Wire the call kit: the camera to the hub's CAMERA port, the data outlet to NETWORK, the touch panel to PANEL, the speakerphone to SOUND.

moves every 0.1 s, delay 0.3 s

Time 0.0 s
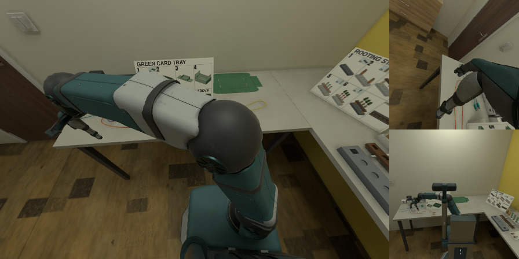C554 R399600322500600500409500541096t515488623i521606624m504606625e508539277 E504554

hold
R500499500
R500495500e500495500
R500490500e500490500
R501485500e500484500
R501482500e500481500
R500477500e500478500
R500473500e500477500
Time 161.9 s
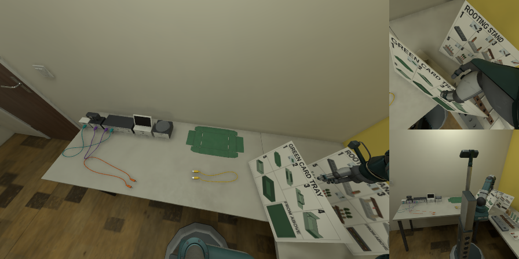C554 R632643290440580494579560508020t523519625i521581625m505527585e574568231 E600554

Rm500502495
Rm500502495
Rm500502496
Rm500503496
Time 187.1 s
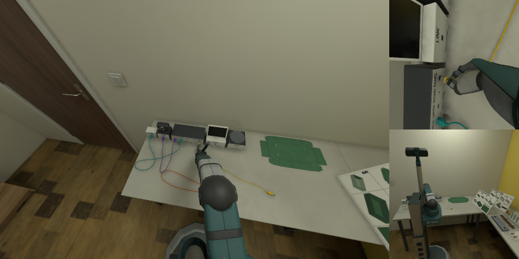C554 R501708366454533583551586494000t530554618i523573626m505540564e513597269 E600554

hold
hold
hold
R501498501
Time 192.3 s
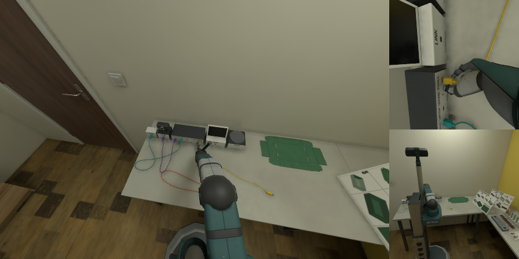C554 R502708367460531586544589489008t525538625i522582625m505540564e513598269 E600554

hold
hold
hold
Rt501514495i499493500
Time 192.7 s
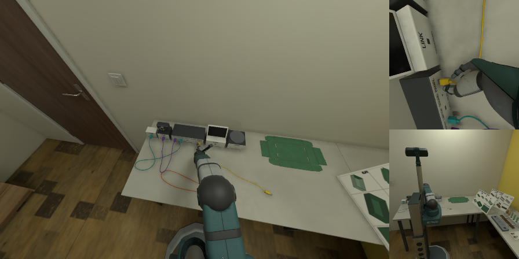C554 R502708366468528591531593481008t525538625i522582625m505540564e512597268 E600554

Rt501517493i501495501
Rt501515493i501489499
Rt501509495i501489498
R500500499t501510494i500489498
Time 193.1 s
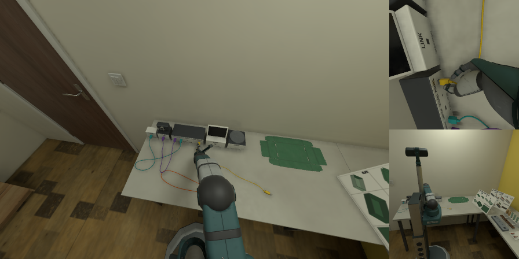C554 R502708366469528591531593481000t526545623i521578626m505540564e512597268 E600554

Rt501511493i500489498
Rt501513491
Rt501514490i500489497
Rt501513491
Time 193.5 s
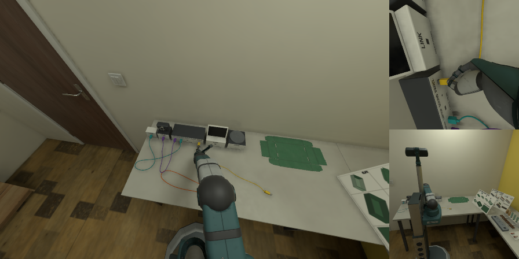C554 R502708365469528591531593481000t527555617i523571625m505540564e512597268 E600554

Rt500511494
Rt500508497
hold
R499500501
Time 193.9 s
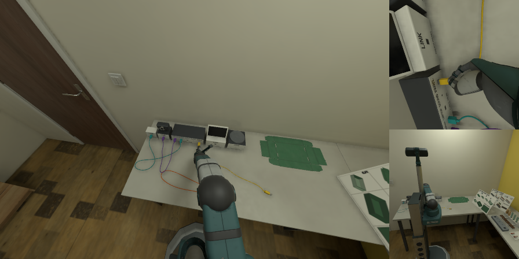C554 R502708365469529591531593481000t527558616i524571625m505540564e512597268 E600554

R498499502
R497499503
R496499505
R497499507
R498499509
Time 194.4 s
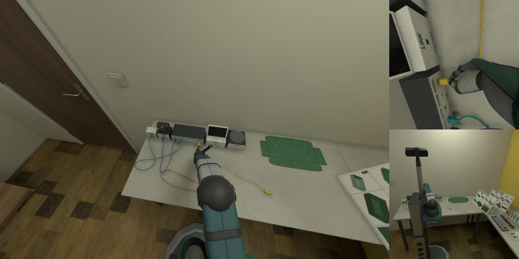C554 R502708365469529591531593481000t527558617i524571625m505540564e512597268 E600554

R499499511t500496501
R500499513t499494502
R500499515t499492502
R499498515
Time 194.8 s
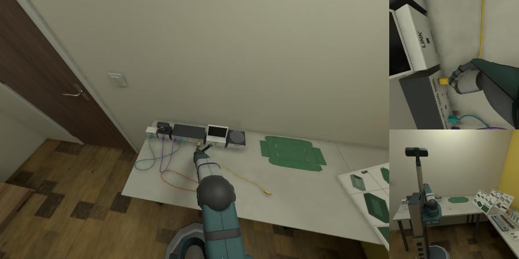C554 R501708367469529590531593481000t526558617i524572625m505540564e511597269 E600554

R499497516t500499501
R499496516t501506499i500494499
hold
R497497512502499500500
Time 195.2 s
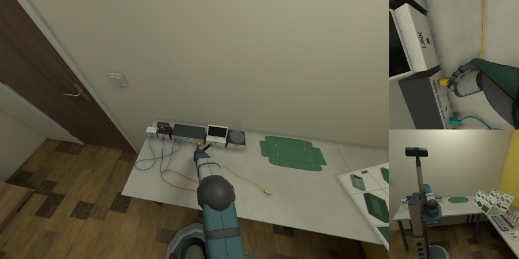C554 R502709368469531590531593479000t525550618i522568623m505540564e512599270 E600554

Rt503508495
R497498512t501511494
R497498511t501513493i500493499
R497498508t501514492
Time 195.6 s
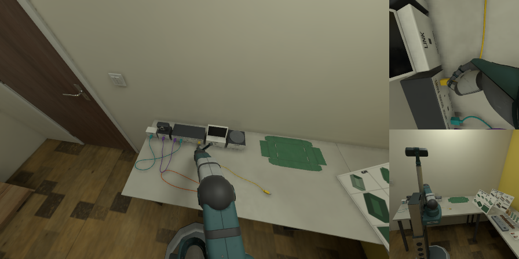C554 R502708369469531590531593479000t525553619i522570623m505540564e512599270 E600554

R496499505t501513493
R496500504
hold
hold
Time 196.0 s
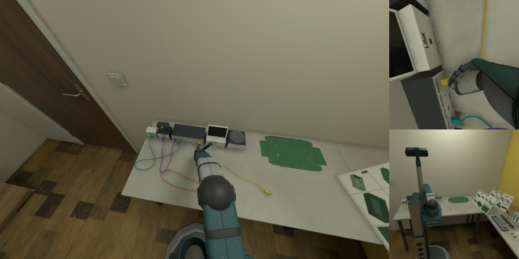C554 R502708368469530590531593479000t525555618i522573624m505540564e512599269 E600554

Rt505488505i500508500
Rt505477508i500509500
Rt505477508i499509500
R498500501t503478505i500509500
Rt498494501i500503501
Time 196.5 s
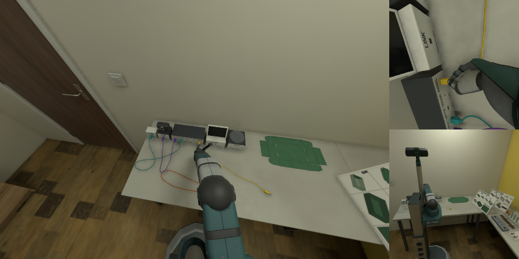C554 R502708368469530590531593480000t526555618i522573624m505540564e512598269 E600554

Rt495503499i500499501
Rt495508499
Rt497506499
Ri499499500
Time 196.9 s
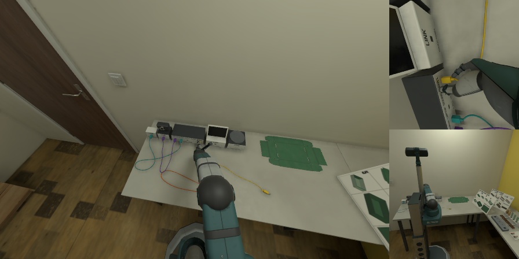C554 R501707369469529590531593481018t531529626i522585624m505540564e512599269 E600554

hold
Rt499501500
hold
hold
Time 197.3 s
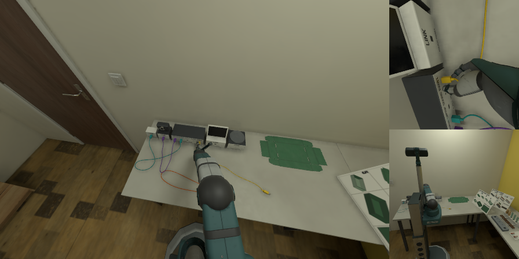C554 R501707369468529590531593481008t526537625i521582625m505540564e511599269 E600554

R502499494
R505499487
R507498481500501500500
R507495479
R505482481
R503469485
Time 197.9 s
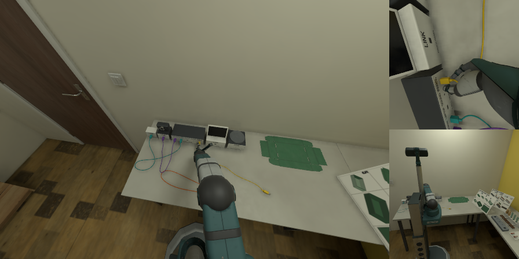C554 R502707366469529590531593481008t525538625i521582625m505540564e512597268 E600554

R501464490
R500468494
R500481498
hold
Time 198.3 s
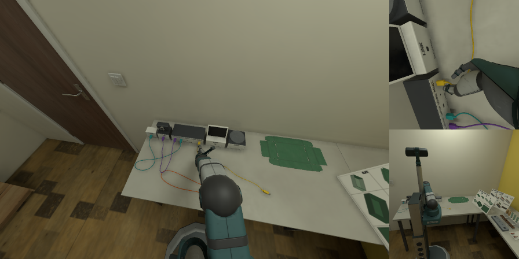C554 R504701359469529591531593481008t525538625i521582625m505540564e513587265 E600554

hold
hold
R500500499t490501499
hold
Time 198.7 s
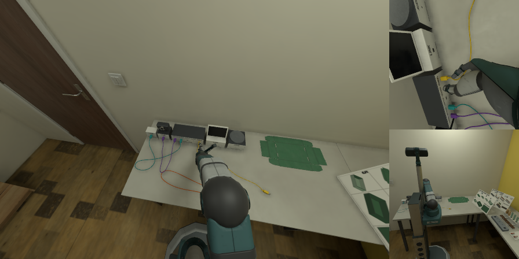C554 R504692357469529591531593481008t525538625i521582625m505540564e513579262 E600554

hold
hold
hold
hold
hold
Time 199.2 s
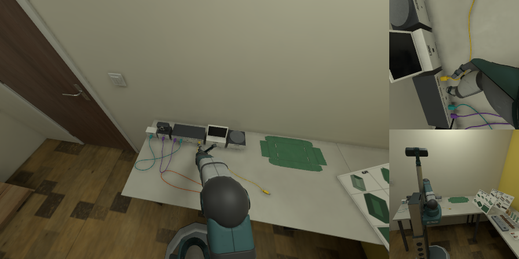C554 R504692357469529591531593481007t515539624i521582625m505540564e513579262 E600554

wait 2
B497500500
B489500500
B477500500
B465500501
B454500501
B445500501
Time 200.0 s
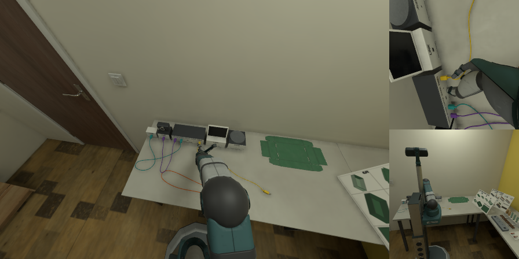C554 R504692357469529591531593481007t515539624i521582625m505540564e512579263 E600554

B438500501
B433500501
B431500501
B431500501
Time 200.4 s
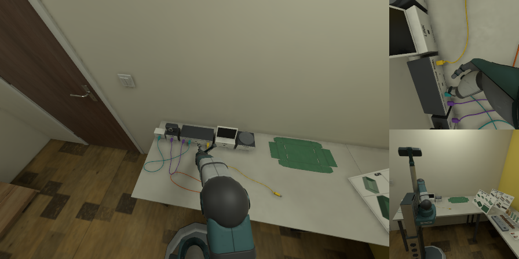C554 R504692357469529591531593481007t515539624i521582625m505540564e509579263 E600554

B434500502
B439500502
B445500501
B454500501
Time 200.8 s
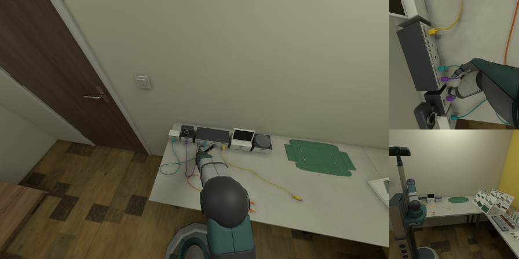C554 R504692357469529591531593481007t515539624i521582625m505540564e513579262 E600554

B465500501
B477500500
B489500500
hold
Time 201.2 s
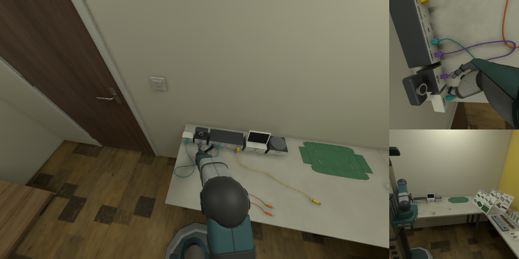C554 R505692357470529591531593481007t515539624i521582625m505540564e514579262 E600554

hold
hold
hold
R511500497501497496500
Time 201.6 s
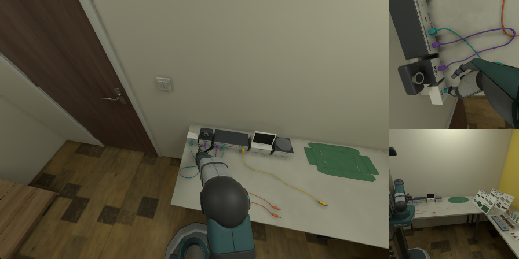C554 R505692357469529591531593481007t515539624i521582625m505540564e513579262 E600554

R525500494502494492500
R540500492504490486500
R550500490505487482500
R555501487504486479500
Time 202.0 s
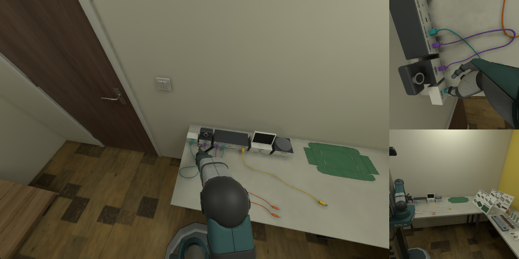C554 R506692357469529590533593482007t515539624i521582625m505540564e514579262 E600554

R556501484503486478500
R556502482502487478500
R557503480502487477500
R557501481501487476500
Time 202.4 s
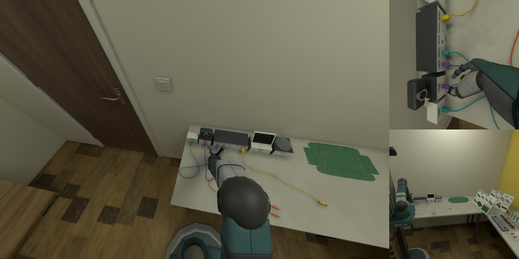C554 R524693353461533586556583494007t515539624i521582625m505540564e524577262 E600554

R556499483499488476500
R555499485498488476500
R555501485497489476500
R555501484496489476500
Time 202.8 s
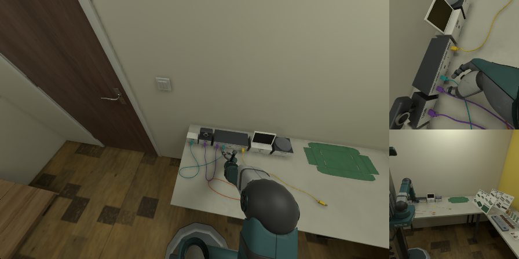C554 R547694345458544579579560509007t515539624i521582625m505540564e536577260 E600554

R555500483496489476500
R556500482494490476500
R557501481493490476500
R556501480492490476500
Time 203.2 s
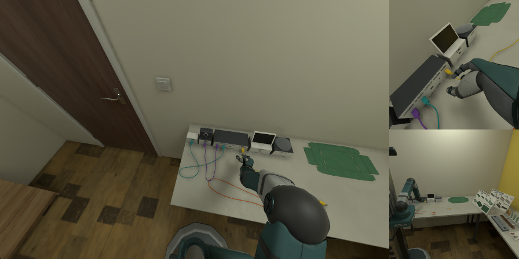C554 R569694339463561570592531522007t515539624i521582625m505540564e547577257 E600554

R554500478492490476500
R551500475491490476500
R550500473489490476500
R549499472488491477500
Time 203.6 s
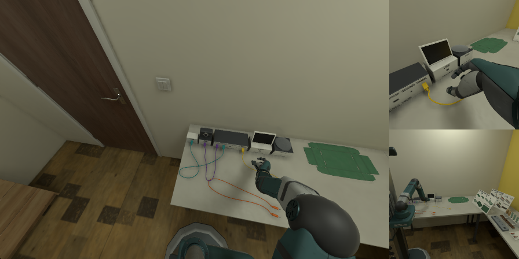C554 R592695331477577559594502534007t515539624i521582625m505540564e558578252 E600554

R550499470488491477500
R549500467487492477500
R548501466486492477500
R547500466484492477500
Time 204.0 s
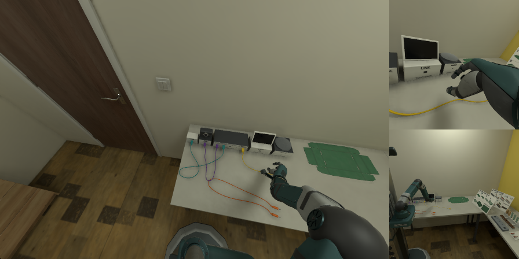C554 R613695321498589545584478549007t515539624i521582625m505540564e567579247 E600554

R547498467483491477500
R548497467481491476500
R548499468480491476500
R548500468479491476500
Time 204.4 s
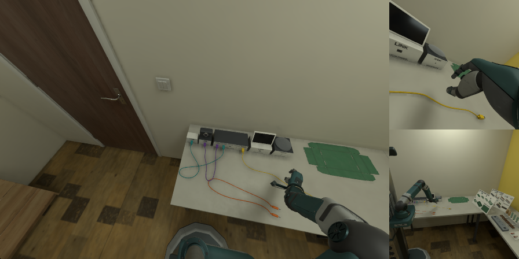C554 R634696307523593528568464564007t515539624i521582625m505540564e575580241 E600554

R548501468478491476500
R547500467477491476500
R544500467477492478500
R535500472481494482500
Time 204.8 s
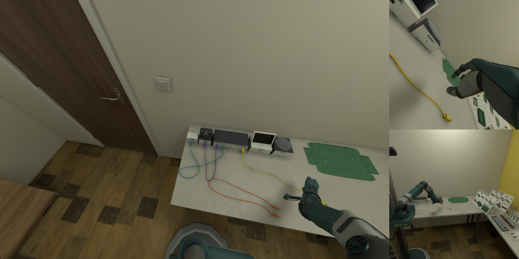C554 R654695294551585508546465582007t515539624i521582625m505540564e581583235 E600554

R525501479486496487500
R513500488492498492500
R505500495
hold
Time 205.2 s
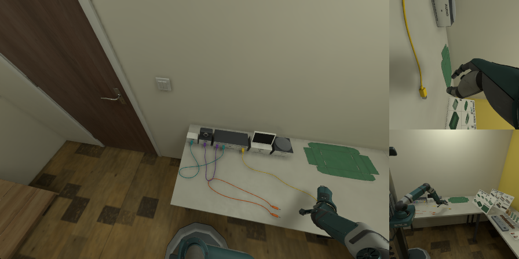C554 R672694281575566492527481594007t515539624i521582625m505540564e588588230 E600554

R500500499500500500500
R500501500
R501507500
R502514499
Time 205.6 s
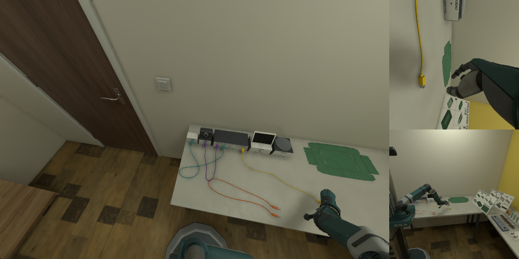C554 R676694278579560489524486596007t515539624i521582625m505540564e589590229 E600554

R503524497500501500500
R504531496
R503533497
R502531498
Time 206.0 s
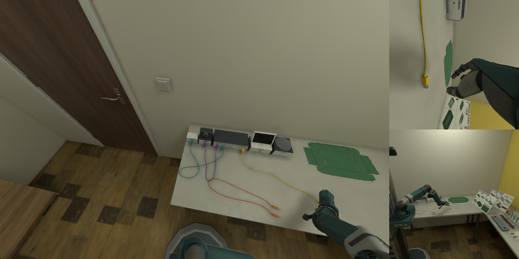C554 R677698278579560489524486596007t515539624i521582625m505540564e590592229 E600554

R500525499
R499519500
R499513501
R499509501
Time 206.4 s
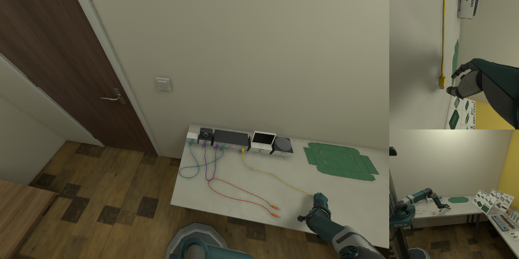C554 R678711276579560488525486596007t515539624i521582625m505540564e592604230 E600554

hold
hold
hold
Rt503517493i501495501
